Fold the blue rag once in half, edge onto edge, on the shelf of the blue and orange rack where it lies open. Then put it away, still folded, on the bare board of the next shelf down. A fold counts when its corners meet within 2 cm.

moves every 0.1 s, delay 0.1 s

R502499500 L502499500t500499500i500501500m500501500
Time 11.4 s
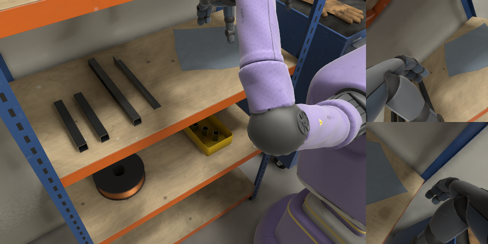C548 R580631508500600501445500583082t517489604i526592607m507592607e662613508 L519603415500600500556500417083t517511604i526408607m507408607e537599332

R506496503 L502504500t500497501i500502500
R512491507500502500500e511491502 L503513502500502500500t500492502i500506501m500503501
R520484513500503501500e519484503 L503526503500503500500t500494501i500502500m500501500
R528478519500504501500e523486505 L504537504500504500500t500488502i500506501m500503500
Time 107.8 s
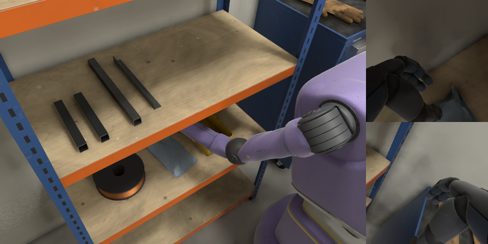C548 R608623529500600500457500591082t517489604i526592607m507592607e684616517 L469756473488599512571517432037t517486606i526433607m507433607e548714404

L525489462506508506500m500499500
L525491461505506505500
L525492460504504502500t500501500i500499500
L526493459503503501500
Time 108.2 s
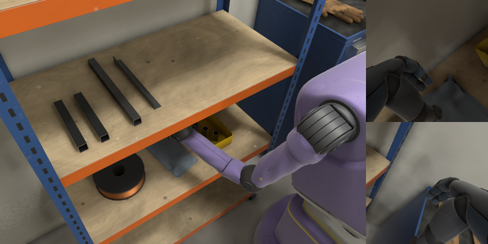C548 R608623528500600500457500591082t517489604i526592607m507592607e684616517 L480751457482596522561528426038t517486606i526433607m507433607e558725384

L526495460502503502500t500502500i500499500m500499500
L526496460502502502500i500499500m500499500
L527495459502502501500i500498500m500498500e527500463
L527495459502502501500i500499500m500499500
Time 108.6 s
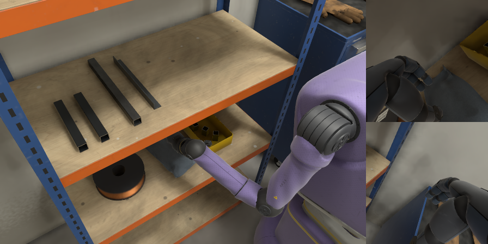C548 R608623528500600500457500591082t517489604i526592607m507592607e684616517 L491749440481595526557532424040t517488606i526432607m507432607e569728365

L527495460502502501500t500501500i500499500m500499500
L526495460501502501500i500499500m500499500
L525495461502502501500t500501500
L522496467502502501500t500501500e523487469
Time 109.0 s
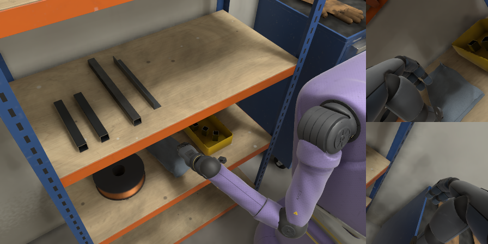C548 R608624528500600500457500591082t517489604i526592607m507592607e684616517 L503747423480594529554535423042t517489606i526431607m507431607e582725348

L517496475501502501500e518489479
L509498486
L504499494
hold
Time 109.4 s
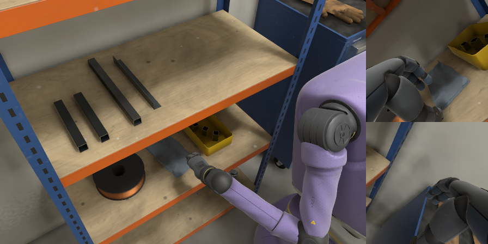C548 R608623528500600500457500591082t517489604i526592607m507592607e684616517 L510746412479593531551538423043t517489606i526430607m507430607e590720337

hold
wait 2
L500499500
L500499501
hold
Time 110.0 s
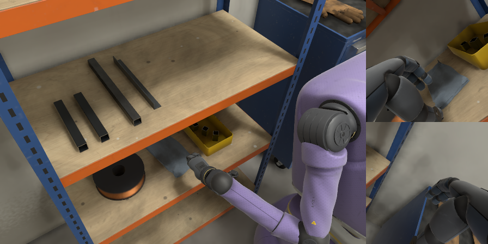C548 R608624528500600500457500591082t517489604i526592607m507592607e684616517 L510746412480593531551537423043t517489606i526430607m507430607e590720337

hold
L495500508499499500500t500501500i500499500m500499500
L489501519498498499500t500503500i500497500m500497500
L483502531497497497500
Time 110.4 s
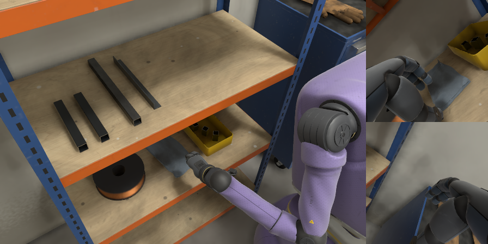C548 R608623528500600500457500591082t517489604i526592607m507592607e684616517 L509747415480593530552536423044t517490606i526430607m507430607e589721339

L479502539496496497500t500504500i500496500m500496500
L476502543496496497500
L476503544496496497500t500504500i500496500m500497500e471511552
L477503544495496496500
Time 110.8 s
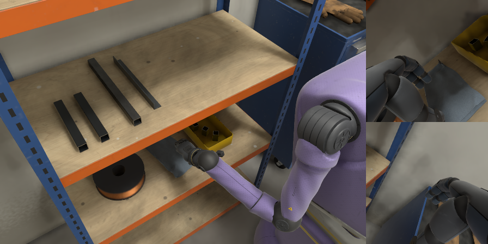C548 R608624529500600500457500591082t517489604i526592607m507592607e684616517 L499748432483596524558529424052t517494606i526426607m507426607e578727355

L477504544495495496500t500503500i500497500m500497500
L478504542495495496500
L480506541494496495500e471491544
L481507539493496495500e471486543
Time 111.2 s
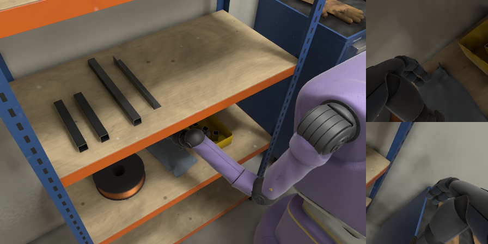C548 R608623529500600500457500591082t517489604i526592607m507592607e684616517 L489751450488598515565519427058t516497606i526423607m507423607e566728377

L482509538493496494500t500501500i500499500m500499500
L483510539493496493500
L483510538493496493500t500501500
L486508532494497494500
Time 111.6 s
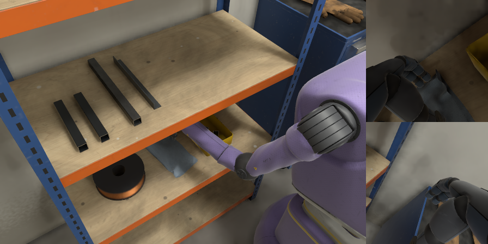C548 R608624529500600500457500591082t517489604i526592607m507592607e684616517 L480756467498600503571504430060t516497606i526422607m507422607e554720396

L491505523495498496500
L496502511
hold
hold
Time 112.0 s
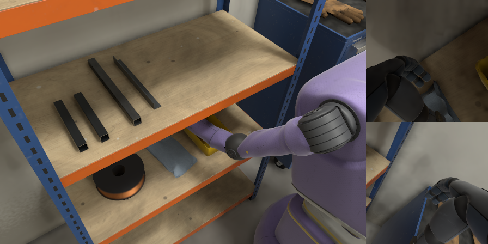C548 R608624529500600500457500591082t517489604i526592607m507592607e684616517 L476759475503600497573496432060t516498606i526422607m507422607e546711409

hold
hold
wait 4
L501505498
R501499499 L500513498
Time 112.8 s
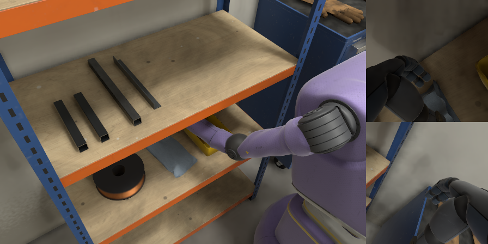C548 R608624529500600500458500591082t517489604i526592607m507592607e684616517 L476759475503600498573496432060t516498606i526422607m507422607e546711409

L500515498
L501513498
L501511498
L501510497
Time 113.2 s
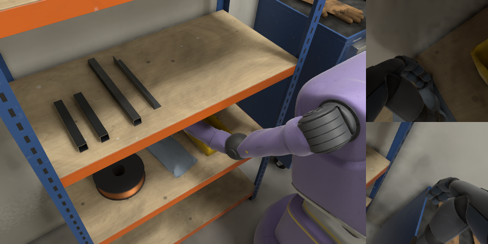C548 R608624529500600500457500591082t517489604i526592607m507592607e684616517 L476766474503600497573496432060t516498606i526422607m507422607e546710409

L501505498
hold
hold
L501494498i500499500m500499500
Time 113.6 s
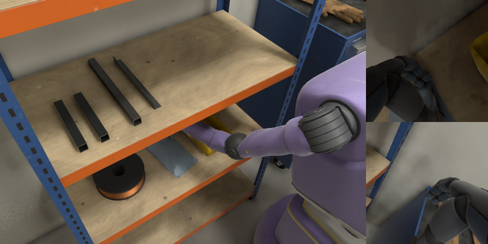C548 R608624528500600500457500591082t517489604i526592607m507592607e684616517 L476768474502600498573497432060t516498606i526422606m507422606e546710409

L501486498
L499480499
L496478501501499501500
L487482506503498504500
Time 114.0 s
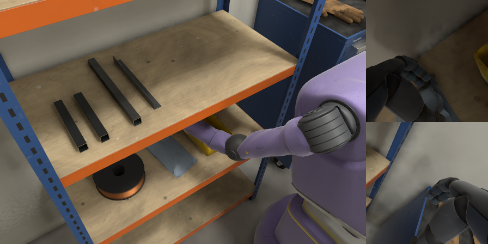C548 R608624529500600500458500591082t517489604i526592607m507592607e684616517 L475763474503600498573497432061t516498606i526421606m507421606e546711409

L478488510506498506500
L478492510506498507500
L483494507505498506500
L491495504
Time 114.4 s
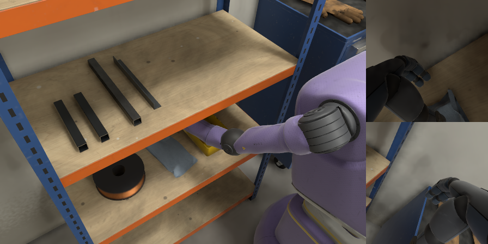C548 R608624529500600500457500591082t517489604i526592607m507592607e684616517 L466758478494600505575508435061t516498606i526421606m507421606e543707411

L498497501501500501500
hold
hold
L505497492503501502500t500499500i500501500m500501500
L510496483505502505500t501494500i500504500m500502500
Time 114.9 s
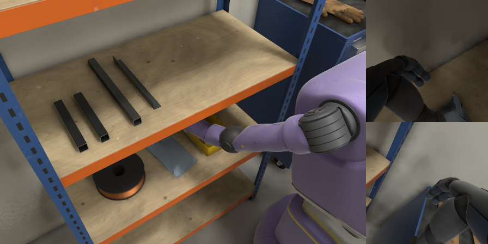C548 R608624529500600500457500591082t517489604i526592607m507592607e684616517 L465758479492599507575510435061t516498606i526421606m507421606e541705412

L515496475507504508500t500497500i500503500m500503500
L517494471510505509500t500492500i500506500m500504500
L518494468510505509500t500499500i500503500m500503500
L518494469510505510500t500493500i500506500m500503500
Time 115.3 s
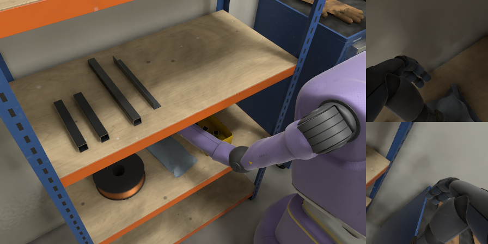C548 R608624529500600500457500591082t517489604i526592607m507592607e684616517 L469757472484597516571522433055t517494606i526424606m507424606e550718398

L515495475509505508500t500501500i500501500m500501500
L511496481506504506500t500494500i500505500m500503500
L506497489503502503500t500502500i500501500m500501500
Li500499500m500499500
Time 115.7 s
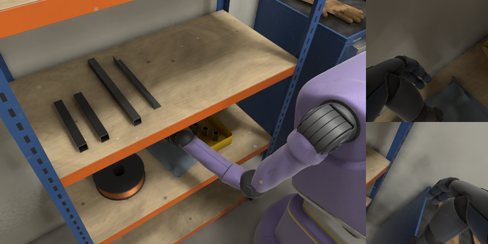C548 R608623528500600500457500591082t517489604i526592607m507592607e684616517 L476754461474592530561540432047t517490606i526428607m507428607e557725381

Li500499500m500499500
Li500499500m500499500
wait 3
L500499500
hold
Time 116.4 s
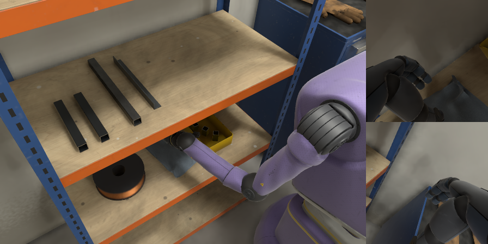C548 R608624528500600500457500590082t517489604i526592607m507592607e684616517 L477754459473591532560542432048t517491606i526428607m507428607e558725379

hold
L501498500
hold
L504497495
L510494486500502500500
L517491475499503500500t500498500i500502500m500501500
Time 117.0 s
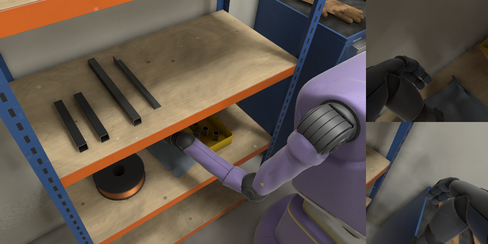C548 R608624529500600500457500591082t517489604i526592607m507592607e684616517 L477754459473591532560542432048t517491606i526428607m507428607e558725379

L524488465498504499500t500493500i500505500m500503500
L529488458498504498500t500497500i500502500m500501500
L530489456499504499500t500492499i500506499m500503499
L530491456500504499500t500502500i500499500m500499500
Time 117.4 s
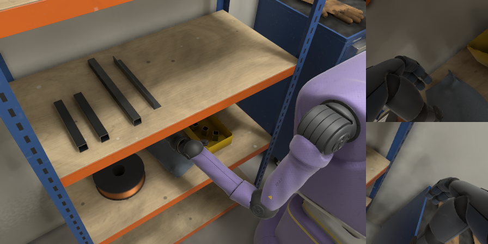C548 R608624528500600500457500591082t517489604i526592607m507592607e684616517 L487750445476592531557539428041t517487606i526430607m507430607e563725362

L530493455499503499500i500499500m500499500
L530494455499503500500
L530494455500503500500
L526495461500502500500
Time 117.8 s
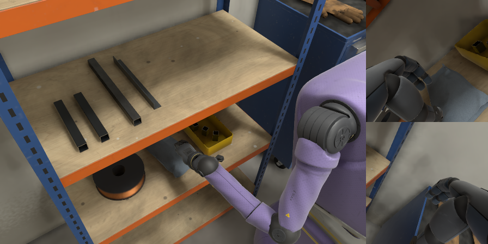C548 R608624528500600500457500591082t517489604i526592607m507592607e684616517 L499748428478592531554538425042t517488606i526430606m507430606e573720340

L520496470499502500500
L513497482
L506498492
hold
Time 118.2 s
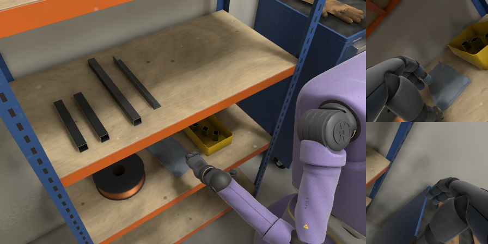C548 R608624528500600500457500591082t517489604i526592607m507592607e684616517 L510746413479593531551538422043t517489606i526430606m507430606e581712327

hold
hold
hold
hold
